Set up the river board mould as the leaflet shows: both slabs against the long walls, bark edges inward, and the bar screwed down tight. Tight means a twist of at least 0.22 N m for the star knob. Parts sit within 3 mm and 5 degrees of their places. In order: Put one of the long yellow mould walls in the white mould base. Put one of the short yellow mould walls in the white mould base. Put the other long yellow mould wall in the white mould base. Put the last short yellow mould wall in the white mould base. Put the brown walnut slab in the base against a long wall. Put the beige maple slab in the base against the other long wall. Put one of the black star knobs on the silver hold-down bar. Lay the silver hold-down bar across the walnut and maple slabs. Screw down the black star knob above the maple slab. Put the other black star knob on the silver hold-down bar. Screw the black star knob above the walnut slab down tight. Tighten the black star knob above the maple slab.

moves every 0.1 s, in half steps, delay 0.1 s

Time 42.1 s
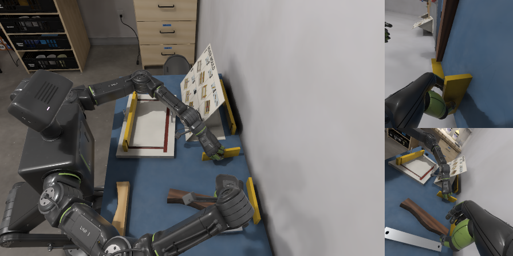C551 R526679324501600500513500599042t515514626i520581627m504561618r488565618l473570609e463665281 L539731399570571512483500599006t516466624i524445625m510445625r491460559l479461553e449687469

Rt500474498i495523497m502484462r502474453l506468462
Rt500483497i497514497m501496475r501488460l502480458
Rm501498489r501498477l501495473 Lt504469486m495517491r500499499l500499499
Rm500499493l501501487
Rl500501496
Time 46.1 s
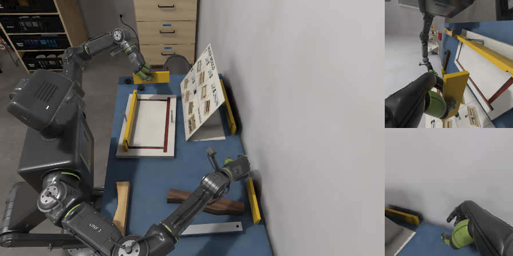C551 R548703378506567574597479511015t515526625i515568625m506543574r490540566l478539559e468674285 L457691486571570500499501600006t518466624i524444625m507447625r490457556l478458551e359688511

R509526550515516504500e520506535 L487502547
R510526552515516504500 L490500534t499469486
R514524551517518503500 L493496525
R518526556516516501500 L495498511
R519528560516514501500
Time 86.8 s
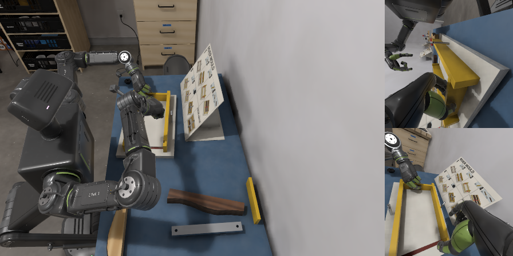C551 R465690413491599510566499576042t515508624i515587625m506544575r490540566l479539560e470649316 L454724486571570495507500600013t515470624i524441625m506442625r490457556l478458551e351692508

R548498426497518492500t500512500i500488500e486502439 L492434496501496504500t500508500r500502506l500501504
R552498431497518492500t500509500i500488500 L497432495499490513500t500501501r500501504l500501503
R556498433494520492500t500508500i500488500 L500432490498484518500t500498500r500500503l501501506
R557498435494520492500t500501499i500496499m500500499 L503432488498480521500r500500502
R557498435497520492500t501510498i501489498m500500498r500500498l500500498 L504436485499482523500t500499500r500500502
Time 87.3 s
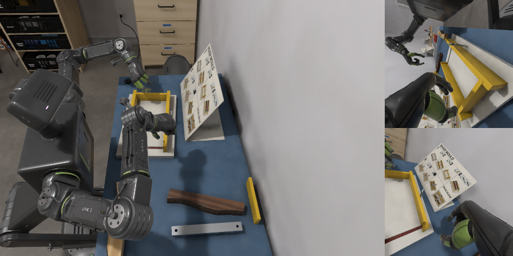C551 R479689393500600507578495562017t515524625i515569626m506544575r490540566l479539560e466651299 L453706484564577501498500600033t515478624i524430625m507429625r490460562l479461557e354690509

R559500435497520492500t500501499i500497499m500500499r499500500l501500500 L507442483499482526500r500500502
R562500436497520492500t501509498i501489498m500500499r500500499l500500499e483510463 L511450477495482528500r500500502
R565498439499520491500t500499501i500502501m500500501r500500501l500500501 L516454474494482529500r500500502
R566498441500520493500t500503500i500497500 L521458470493482527500
R566502445500518493500t499497502i499505502 L522462465494482526500
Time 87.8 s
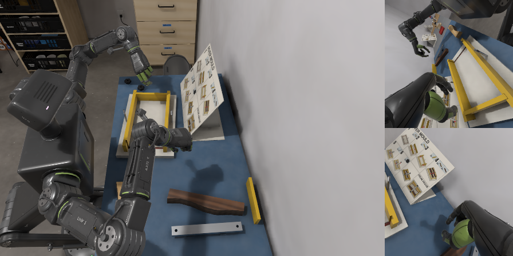C551 R499689375509600505589490545009t515529624i516563625m506543574r490540566l478539559e462657286 L455691478539592506479502598033t515477625i524430625m507429625r490460565l479461559e373684513

R570508450503518493500i499503501 L522468465494484526500e562466497
R571510452503518493500 L520474466496486525500
R572510453503518493500t500499500 L518482470497488520500
R575512456503518493500 L514490478496490515500
R574512459501518492500e503512498 L508494487497494510500
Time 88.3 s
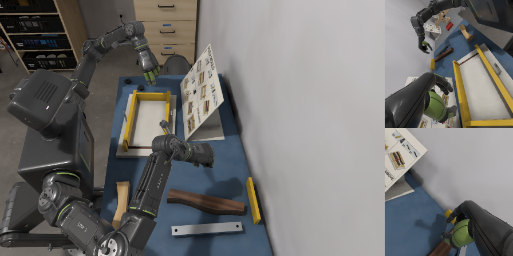C551 R517692363514599505594485531012t515527625i515566626m506543574r490540566l478539560e461661282 L460686471519598506467500595033t515477625i524430625m507429625r490460565l479461559e386678512

R575514464501518492500 L501496492
R574516466501516492500
R576520465501516492500
R574526466502514489500 L497498500
R571536472502510489500e510518507
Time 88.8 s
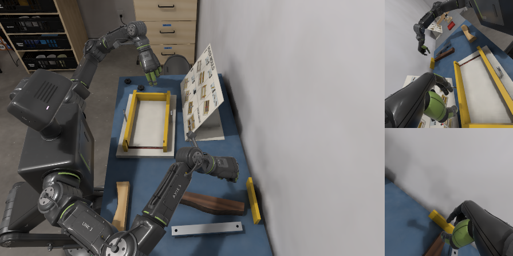C551 R539697353522598503596478515012t515527624i515566626m506544574r490540566l478539560e464665282 L461686469516598506466500594033t515477625i524430625m507429625r490460565l479461559e389677511

R569542476502510489500
R568544481501510487500
R562546483501508487500
R554546483502508489500
R542540487503506490500 L499498498
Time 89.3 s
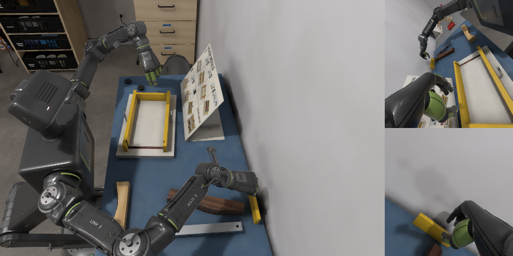C551 R558710347532595501595468507012t515527624i515566626m506544574r490540566l478539560e468672286 L460686470516598506466500594033t515477625i524430625m507429625r490460565l479461559e389677511

R531532492503504493500
R519518496
R506506498
R499500498499500498500
hold
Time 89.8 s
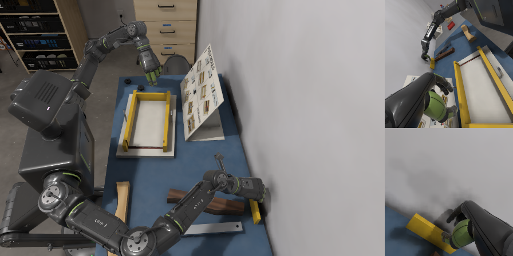C551 R565716345535594502594465504012t515527624i515566626m506544574r490540566l478539560e471677288 L461686470516598506466500594033t515477625i524430625m507429625r490460565l479461559e389677511

hold
R503504500
R506514501
R504520502502500499500e505504507
R503522500500502497500
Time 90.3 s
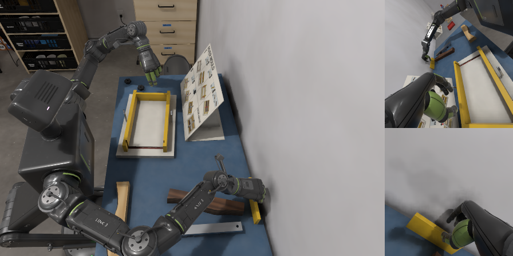C551 R566719346535593502593465504012t515527624i515566626m506544574r490540566l478539560e471678289 L461686470516598506466500594033t515477625i524430625m507429625r490460565l479461559e389677511

R500524500
R500528500
R500524500
R500520500
R497516500
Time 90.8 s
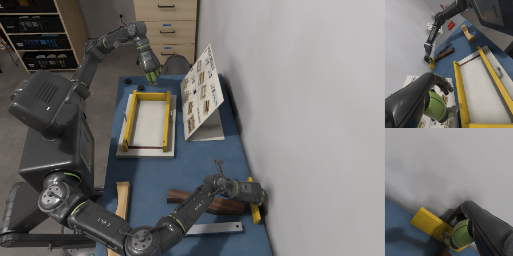C551 R567725346536593501593464503012t515527624i515566626m506544574r490540566l478539560e472680290 L461686470516598506466500594033t515477625i524430625m507429625r490460565l479461559e389677511

R499510498
R499504498
hold
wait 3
Rt500506500i500494500
R496498498
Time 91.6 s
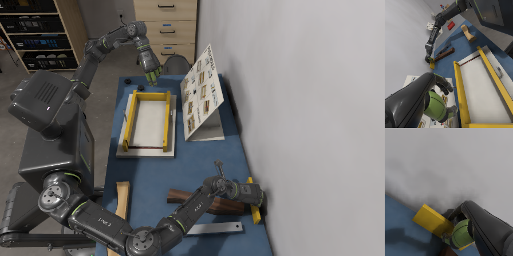C551 R567728346536593501593464503012t515527624i515566626m506544574r490540566l478539560e472682290 L461686470516598506466500594033t515477625i524430625m507429625r490460565l479461559e389677511

Ri501493500
Rt500505500i501493500
Rt500504500i501493500
Rt500501500i500497499
Rt501507498i501492497m500500499r500500499l500500499
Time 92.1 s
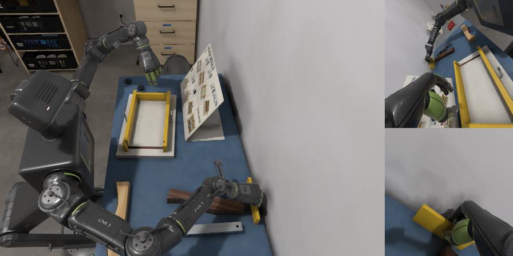C551 R566728346536593501593464503003t515533625i516558627m506543574r490540566l478539560e472682290 L460686470516598506466500594033t515477625i524430625m507429625r490460565l479461559e389677511

Rt501514495i502486494m500500497r500500497l501500497
Rt502519493i503483493
Rm500500497r500500497
R497490500t502519494i503483494m500500497r500500497l501501498
R496474498t502518494m500500497l501501498
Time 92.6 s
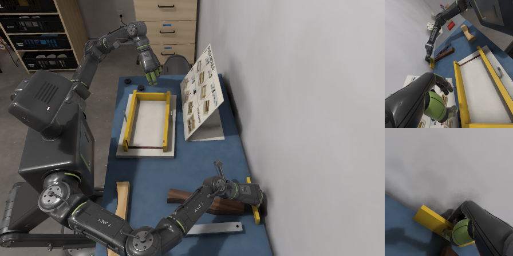C551 R566728346536593501593464503000t515534624i516556625m506544571r490540563l479539557e472682290 L461686470516598506466500594033t515477625i524430625m507429625r490460565l479461559e389677511

R493458497m500500497r500500497l500500498
R492446499i503483493m500500497r500500497l500500498e495472496
R488440501500496500500
R483440500500492500500m500500497r500501497l500501498
R475448503500488500500
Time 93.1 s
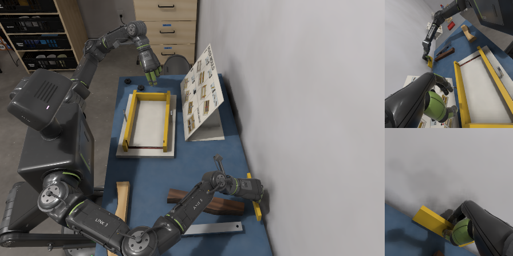C551 R564716346536593502593464505001t515534625i516556626m506544566r490540559l479540553e470676287 L461685470516598506466500594033t515477625i524430625m507429625r490460565l479461559e388677511

R467448506500488500500m500500497l500501498
R465454506501490502500
R465462506501490502500m500501498r499501499l500501499
R469470505500492500500
R476478505500494500500
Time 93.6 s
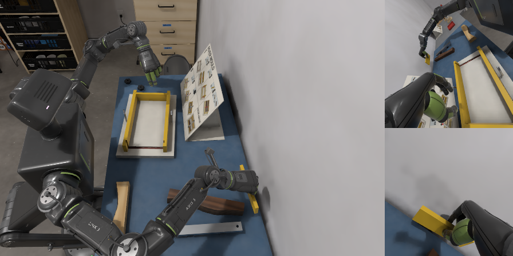C551 R557705348536593505592464514001t515534625i516556626m506544563r490541557l478541551e467672283 L460686470516598506466500594033t515477625i524430625m507429625r490460565l479461559e388677511

R485486503r500502499
R491492501
Re497492500
hold
hold
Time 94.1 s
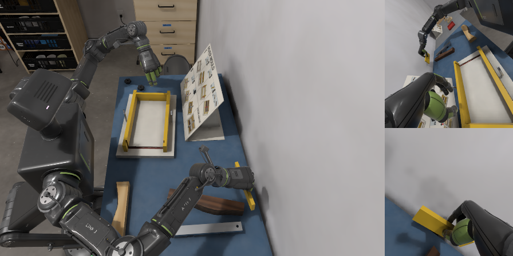C551 R553702349535593506592464516001t515534625i516556626m506545563r490543555l478542551e465671281 L461686470516598506466500594033t515477625i524430625m507429625r490460565l479461559e388677511

hold
hold
R482492513499494498500
R464488526497488500500
R448482537497484500500
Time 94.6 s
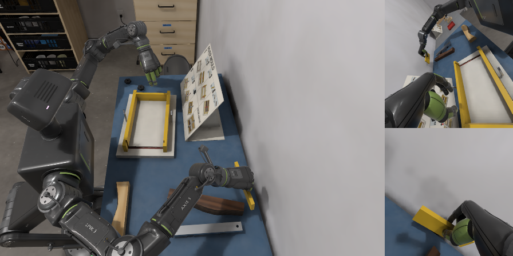C551 R552702350535593507592464518001t515534624i516556626m506545563r490543555l478542551e465671281 L461686469516598506466500594033t515477625i524430625m507429625r490460565l479461559e388677511

R438480544496480501500
R433478543496478501500
R431480542496478501500e489484495
R433484543496476501500
R431484544496476501500
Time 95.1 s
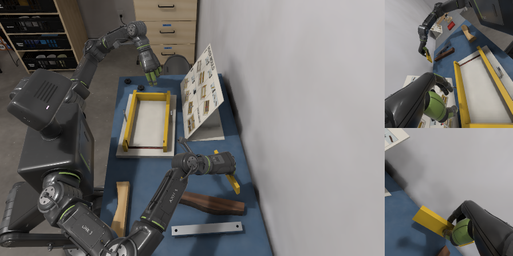C551 R536697362534594509587465536001t515534624i516556626m506545563r490543555l478542551e463668280 L461686470516598506466500594033t515477625i524430625m507429625r490460565l479461559e388677511

R429484546496476501500
R428486544495476503500
R428488544495476503500e499482508
R428488544496474501500
R428490544496474501500
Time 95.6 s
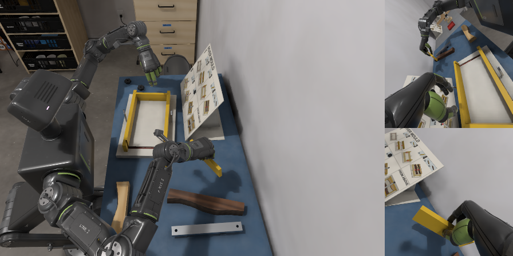C551 R516694374530594512576468556001t515534624i516556626m506545563r490543555l478542551e462664281 L461686470516598506466500594033t515477625i524430625m507429625r490460565l479461559e389677511

R427490545496474501500
R427492542496474501500
R429494541496474501500e504478519
R427496540494474502500
R427498540494472502500
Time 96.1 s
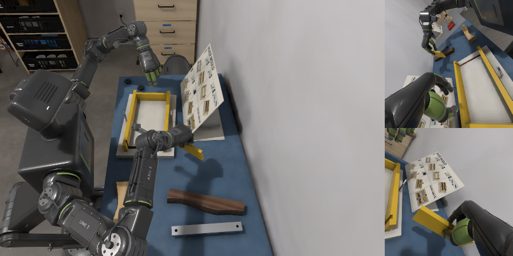C551 R497692387527595515560471575001t515534624i516556626m506545563r490543555l478542551e463660285 L461685470516598506466500594033t515477625i524430625m507429625r490460565l479461559e389677511

R430498536496472501500
R430500533496470501500
R429502531494470502500t503518493i503484493
R429504528494470502500e506486525
R429506528494468502500
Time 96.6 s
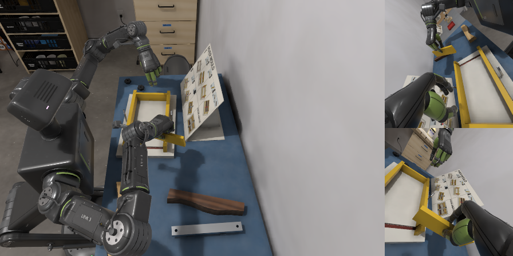C551 R475693398521596516535478591001t515534624i516556626m506545563r490543555l478542551e466655293 L460686470516598506466500594033t515477625i524430625m507429625r490460565l479461559e388677511

R431508527494468502500
R437514525496470501500
R445518522496470501500
R455526520496476501500
R467532516496484501500
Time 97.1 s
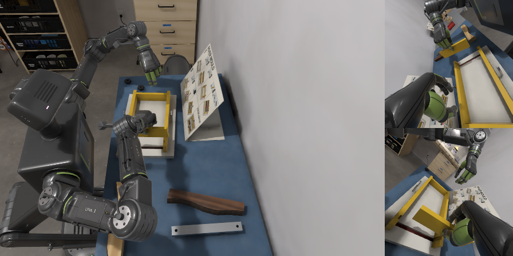C551 R458697406516597516507483598001t515535624i517556625m506545563r490543555l478542551e470655302 L460686470516598506466500594033t515477625i524430625m507429625r490460565l479461559e388677511

R478534511498492501500e508504521
R487530507
R493516500
hold
hold
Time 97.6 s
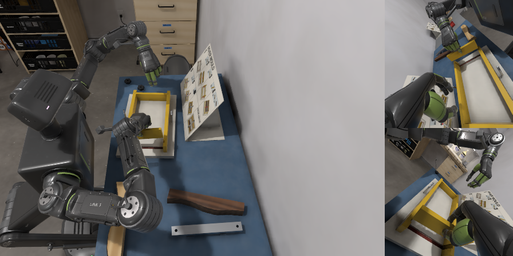C551 R454705409515598515502484599001t515535624i517556625m506545563r490543555l478542551e471656305 L460686470516598506466500594033t515477625i524430625m507429625r490460565l479461559e389677511

hold
R502500499
R504504499499500498500
R506508501
R504508499499500498500
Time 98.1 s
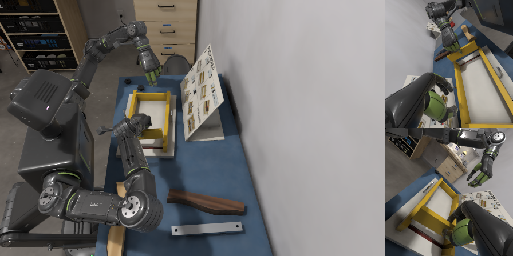C551 R455706409515598515502485599001t515535624i517556625m506545563r490543555l478542551e472657306 L460686470516598506466500594033t515477625i524430625m507429625r490460565l479461559e389677511

R502508499
R499508498
R499506498
hold
R499498498
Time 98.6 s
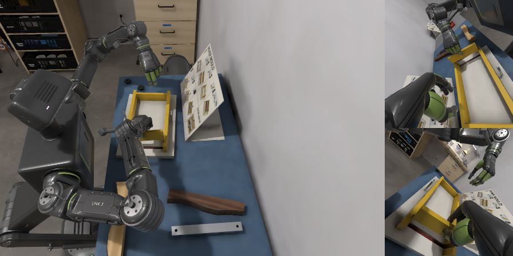C551 R455708409516598514502485599001t515535624i517556625m506545563r490543555l478542551e472658306 L460686470516598506466500594033t515477625i524430625m507429625r490460565l479461559e389677511

R497498500
R499502498
R499504496
R499504496502500499500
R498502497
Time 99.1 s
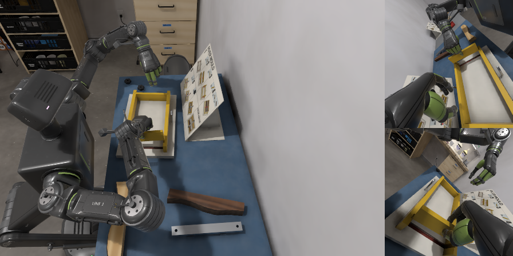C551 R455709409516598514502485599001t515535624i517556625m506545563r490543555l478542551e473658306 L460686470516598506466500594033t515477625i524430625m507429625r490460565l479461559e389677511

hold
hold
R499500498501500504500
R500502497502500506500t503518494i502484494
R499504496502502506500
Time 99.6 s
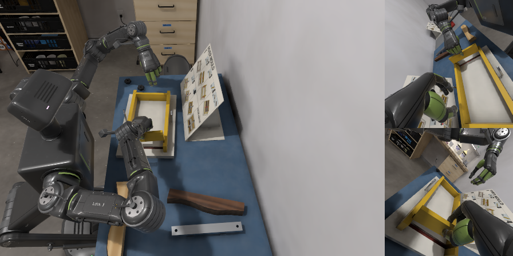C551 R455710409514598515502484599001t515535624i516556625m506545563r490543555l478542551e473660306 L460686470516598506466500594033t515477625i524430625m507429625r490460565l479461559e389677511

R499504496500502507500
R500504497500500507500
R500502497501500504500
R499502498501500504500
hold
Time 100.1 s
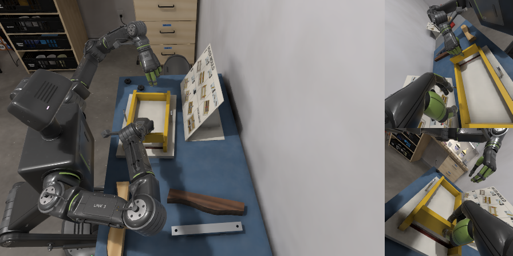C551 R455712409509598515504484599001t515535624i516556626m506545563r490543555l478542551e474662305 L461686470516598506466500594033t515477625i524430625m507429625r490460565l479461559e389677511

R500500497501502502500
R500500497501502502500
R499502496500500503500
R500502497501500504500
R500502497
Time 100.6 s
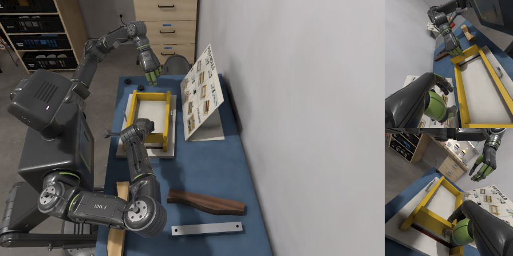C551 R455713409506599516505484599001t515535624i516556626m506545563r490543555l478542551e474663304 L460686470516598506466500594033t515477625i524430625m507429625r490460565l479461559e389677511

R500502497502500503500
hold
hold
hold
R499496498500500503500
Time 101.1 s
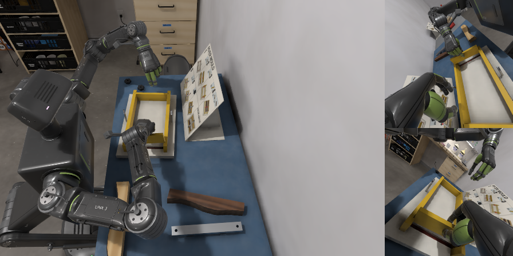C551 R455713409504599517505483598001t515535624i516556626m506545563r490543555l478542551e474664304 L460686470516598506466500594033t515477625i524430625m507429625r490460565l479461559e389677511

R498492497499500506500
R496490498
R498490497501500504500
R499492498501500504500
R499494498501500504500
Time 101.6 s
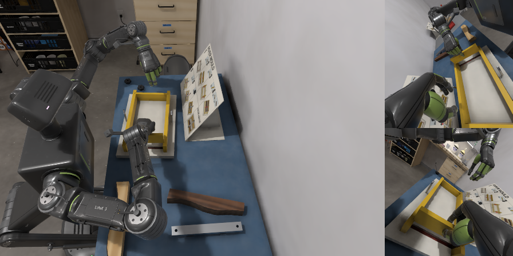C551 R455712409500599516506484599001t515535624i516556626m506545563r490543555l478542551e474664303 L460686470516598506466500594033t515477625i524430625m507429625r490460565l479461559e389677511

R496496498501500504500
R498496497501500504500
hold
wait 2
R499498498
R502498499501498502500
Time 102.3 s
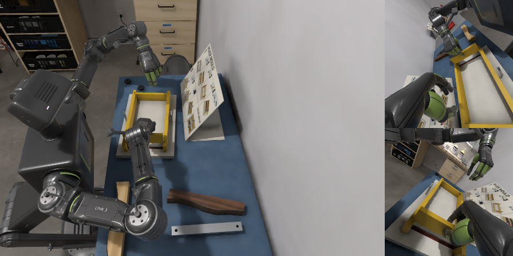C551 R455711409497599516506484598001t515535624i516556626m506545563r490543555l478542551e474665303 L461686470516598506466500594033t515477625i524430625m507429625r490460565l479461559e389677511

R502500499
hold
R500500497500500503500
R500502497
R500504497
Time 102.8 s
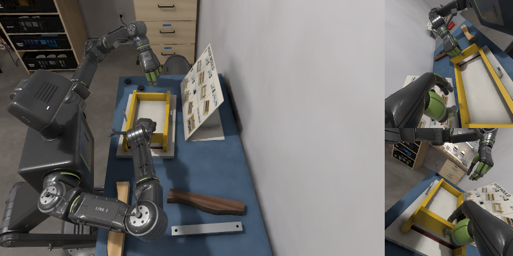C551 R455712409495599517505484599001t515535624i516556626m506545563r490543555l478542551e475666303 L461686470516598506466500594033t515477625i524430625m507429625r490460565l479461559e389677511

hold
R498504497
R499504498
R500504497
R499504498
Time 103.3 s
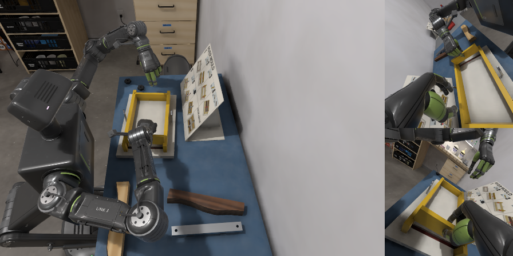C551 R456714409495599516505484599001t515535624i516556626m506545563r490543555l478542551e475668303 L460686470516598506466500594033t515477625i524430625m507429625r490460565l479461559e389677511

Re499496498
hold
hold
hold
R499504498502500499500
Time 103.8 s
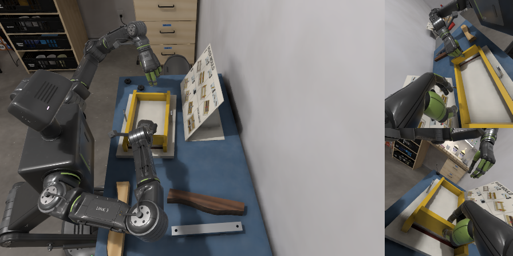C551 R456714409495599516505484599001t515535624i516556626m506545563r490543555l478542551e475667303 L460686470516598506466500594033t515477625i524430625m507429625r490460565l479461559e389677511

R498510497
R499512496503500498500
R499512498
R498512497
R498510497
